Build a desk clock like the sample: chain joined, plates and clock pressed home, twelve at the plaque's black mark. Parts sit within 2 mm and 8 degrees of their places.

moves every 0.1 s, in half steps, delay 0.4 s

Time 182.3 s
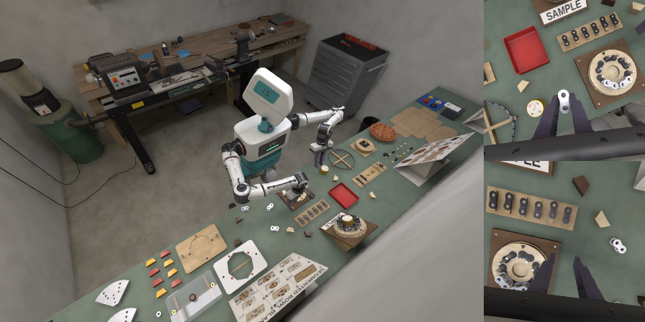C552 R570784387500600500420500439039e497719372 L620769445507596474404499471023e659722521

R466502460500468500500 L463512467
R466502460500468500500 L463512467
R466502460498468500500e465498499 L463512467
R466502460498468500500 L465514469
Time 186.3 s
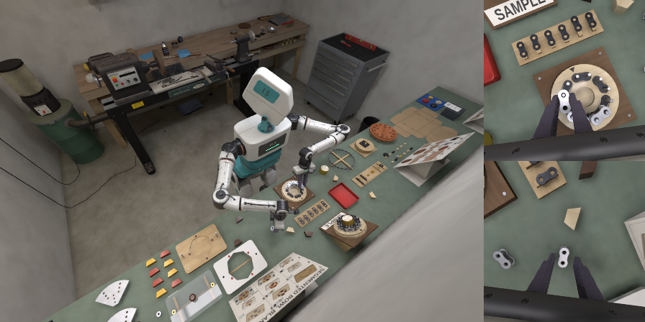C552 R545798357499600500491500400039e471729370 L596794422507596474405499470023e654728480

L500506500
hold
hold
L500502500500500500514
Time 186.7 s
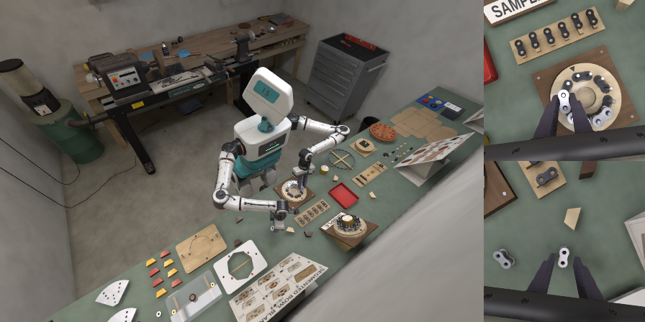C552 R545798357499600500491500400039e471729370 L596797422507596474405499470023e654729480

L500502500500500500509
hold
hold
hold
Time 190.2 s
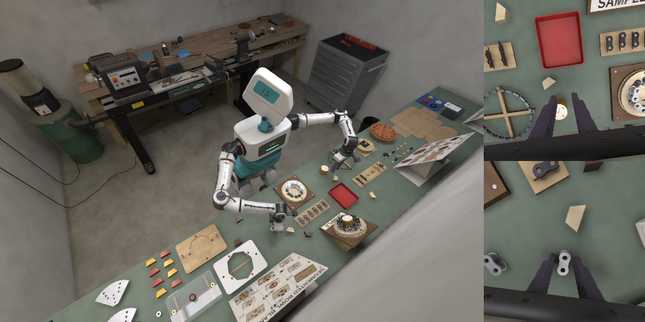C552 R545806358500600500493500400039e471732370 L647774441499600500416499446032e660723512

R500500500500500500495
hold
R500500500500500500495
hold
R498500500500500500495
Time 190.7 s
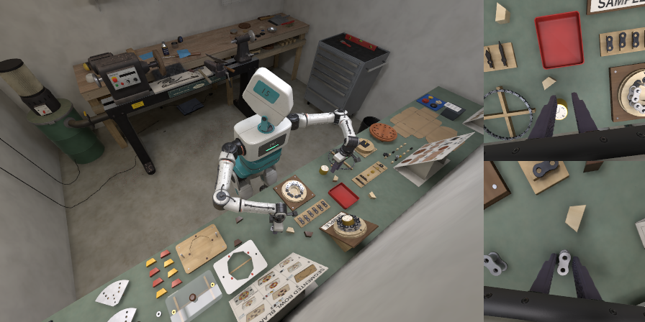C552 R545806358500600500493500400029e471732370 L647774441499600500416499446032e660723512

hold
R500500500
hold
R500500500500500500495
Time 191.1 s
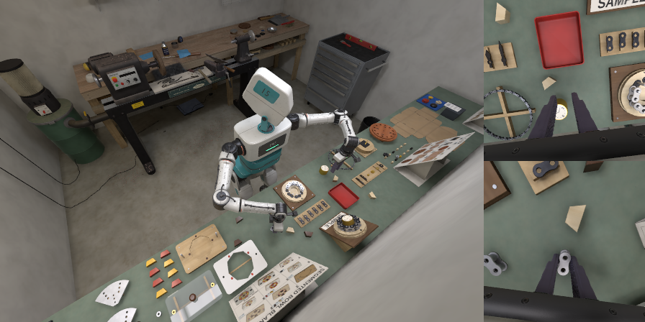C552 R545806358500600500493500400023e471732370 L647774441499600500416499446032e660723512

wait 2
R500482500
R500462500
R502444500
R502434502
R505432507
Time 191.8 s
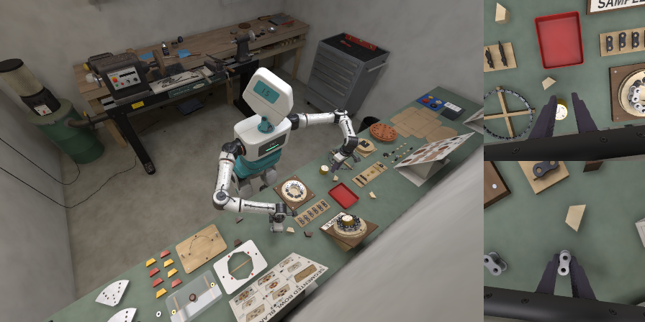C552 R544806358500600500493500400023e471732370 L647774441499600500416499446032e660723512

R510440517
R520456529500502500500
R533472544500504500500
R540486555500506502500e538486499
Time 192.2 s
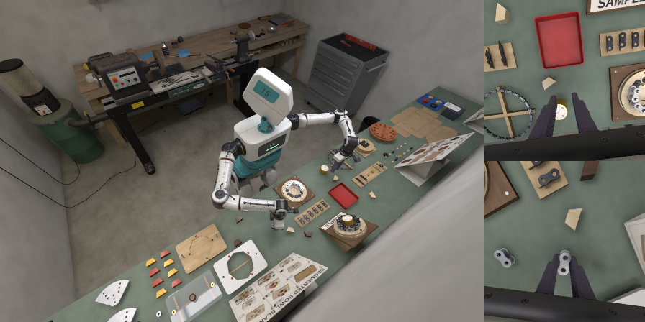C552 R545795358500600500493500400023e470728370 L647774441499600500416499446032e660723512

R545492562e544486500
R548494564502504500500e547490501
R546494566502506498500
R546496566500506500500
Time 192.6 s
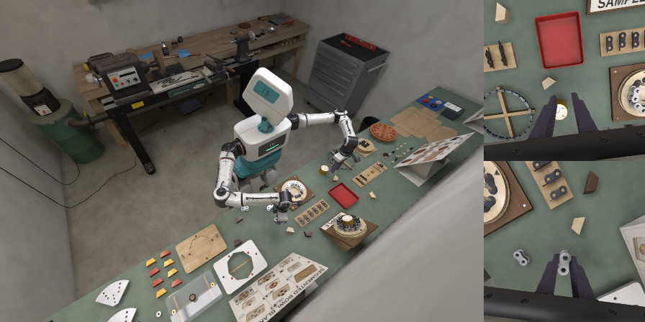C552 R550785365500600499490499400023e477723370 L647774441499600500416499446032e660723512

R546494566500506500500
R546494564500506500500
R545494562502504498500
R547496562502504498500
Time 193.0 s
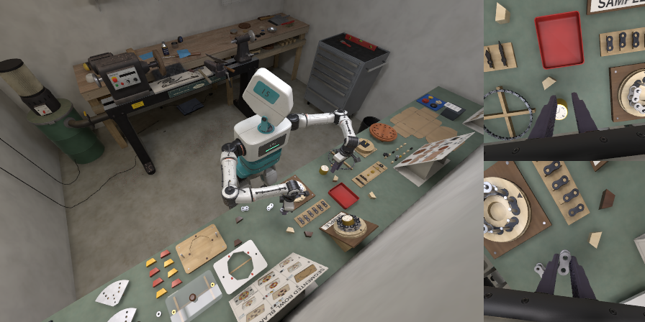C552 R559784378500600500487500401023e485721370 L647774441499600500416499446032e660724512

R545498562500506500500e559488518
R543502560500506500500
R538510553500504500500
R525524537
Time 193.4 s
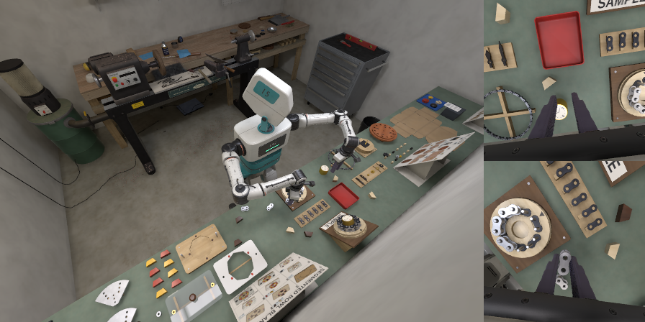C552 R571782394500600500483500402023e501720373 L647774441499600500416499446032e660724512

R515532520500502498500
R507530509
R503524506
R502514502
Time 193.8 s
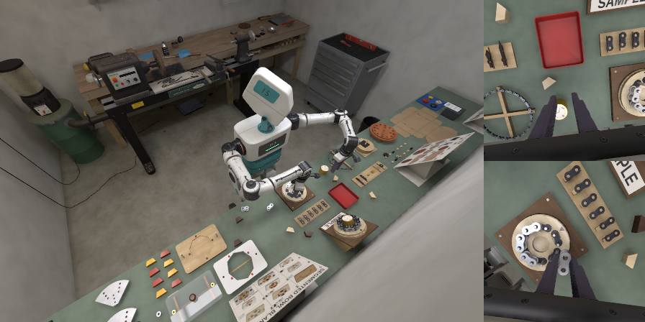C552 R579783405499600499479499402023e510719376 L647774441499600500416499446032e660723512

hold
hold
hold
R500500500502500500500
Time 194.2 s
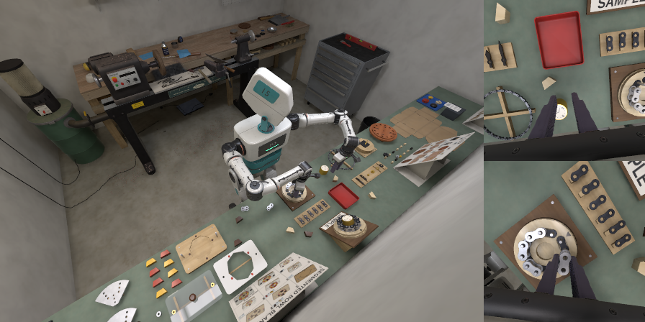C552 R581790408500600499478499402023e513722377 L647774441499600500416499446032e660723512

hold
R500502498
R500504500
R500506500
R500506500
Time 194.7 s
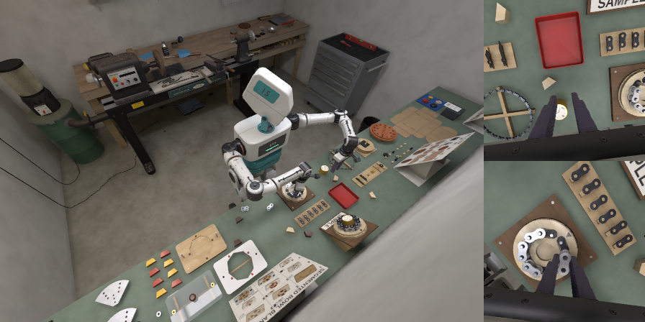C552 R581790408500600500478500402023e513723377 L647774441499600500416499446032e660723512

R500506500
R500506500
R500506500
R500504500
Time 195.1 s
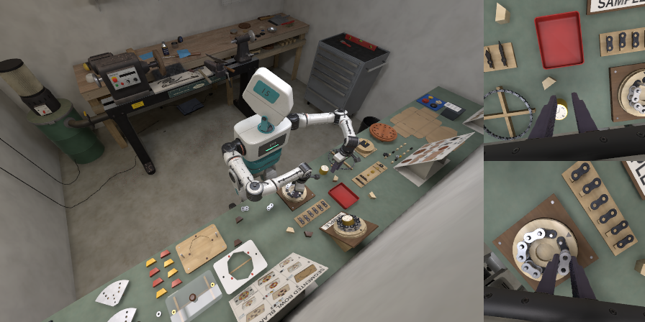C552 R581791408500600500478500402023e513723377 L647774441499600500416499446032e660723512

hold
hold
R500504500
R502508500
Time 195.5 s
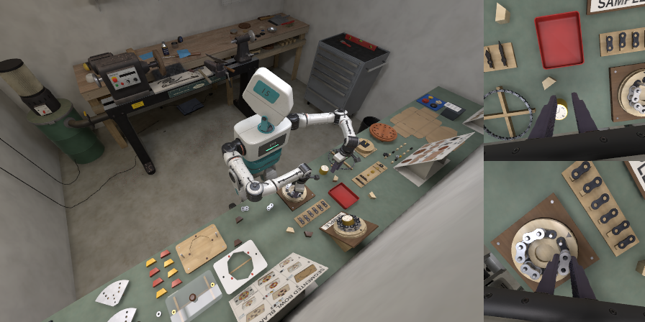C552 R581793408500600500478500402023e513724376 L647774441499600500416499446032e660723512

R502512500
R500512500
R500512500
R500512500
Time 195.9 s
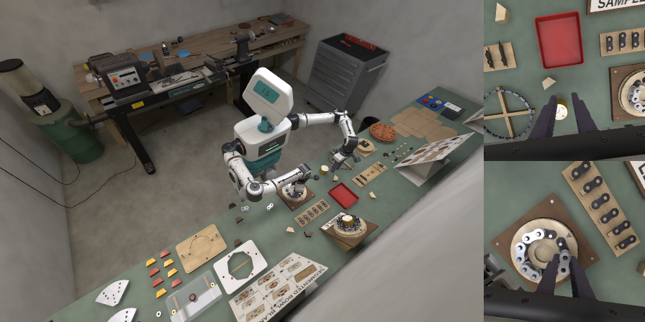C552 R581794408500600500478500402023e513724376 L647774441499600500416499446032e660723512

R500512500
R500510498
R500508500
R500504500
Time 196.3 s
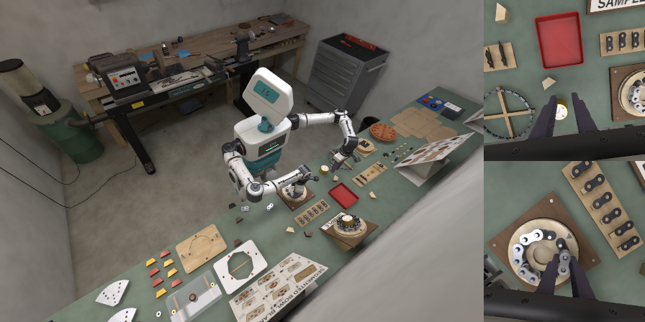C552 R581796408500600500478500402023e513726376 L647774441499600500416499446032e660723512

R500502500
hold
hold
R500502500500500500515
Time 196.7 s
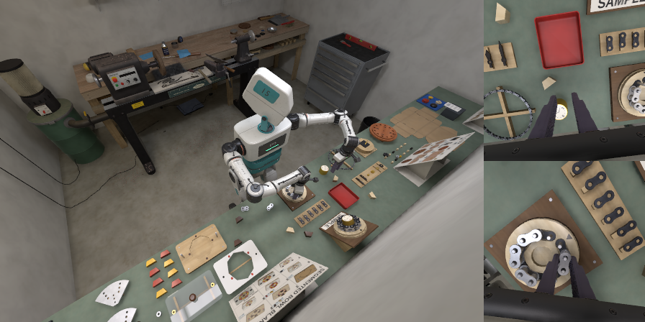C552 R581798408500600500478500402023e513727376 L647774441499600500416499446032e660723512

R500502500500500500511
hold
hold
hold
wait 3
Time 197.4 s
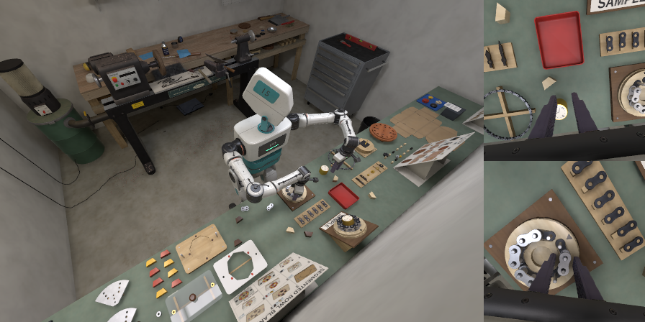C552 R581799408500600500478500402034e513727376 L647774441499600500416499446032e660723512

R500482500500500500506
R498462500e496474501
R496448499500498500500e494466501 Le500496502
R493444495500494500500
R483454492500488500500
R472470490500482502500
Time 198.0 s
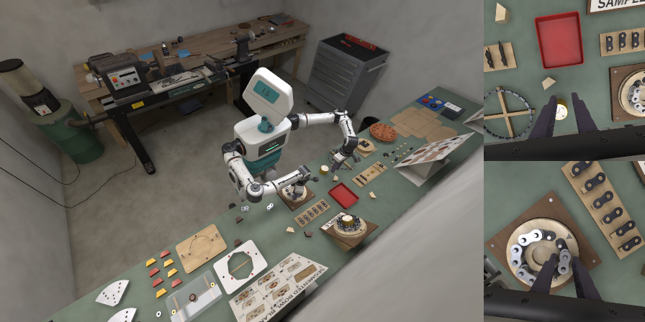C552 R581796408500600500478500402034e513727376 L647774441499600500416499446032e660723512

R462484485500476502500
R455494482500470500500
R453500481500468500500 L500500500
R453502482500468502500
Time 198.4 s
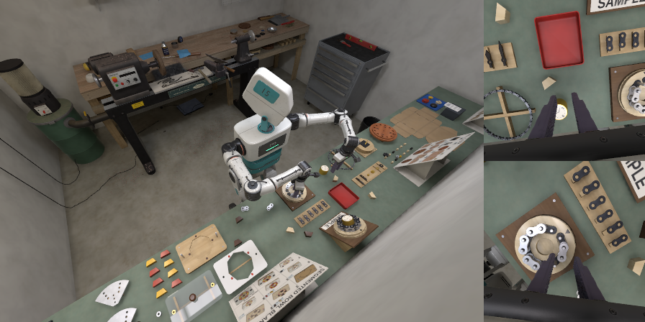C552 R577785406500600500487500401040e509720375 L647774441499600500416499446032e660723512

R451502483500468502500
R451502483500470502500
R453502481500470500500
R453502482500468500500e449500493
